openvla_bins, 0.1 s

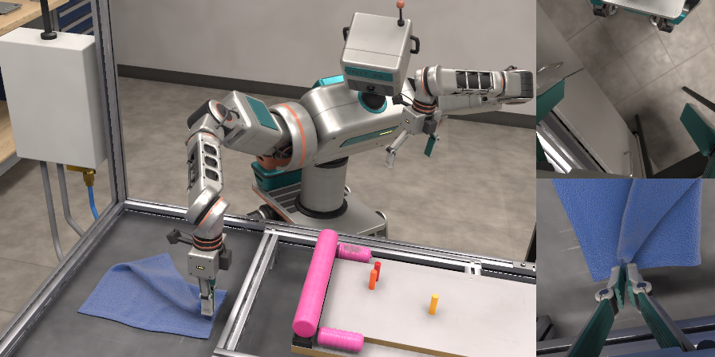R -137 294 1453, -4 87 49, 24 -47 85, 5. L 410 -50 1854, -10 80 59, 85 -24 47, 144. Camera 1831, 4 -86 -51

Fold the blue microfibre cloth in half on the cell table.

128 129 128 128 128 128 0 128 128 128 128 128 128 255
